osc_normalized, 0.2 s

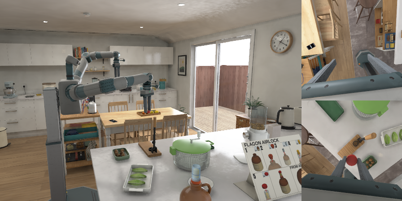R 594 -502 328, 0 0 -100, -80 -61 0, 44. L 549 331 540, 0 0 -100, 0 -100 0, 128. Base. Camera 29 -1987 680, 37 92 -17, 93 -37 -1

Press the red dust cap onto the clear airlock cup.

[0.000, 0.000, 0.000, 0.000, 0.000, 0.000, 0.47, 0.002, 0.001, -0.001, 0.000, 0.000, 0.000, -1.00, -0.286, 0.000, 0.002]
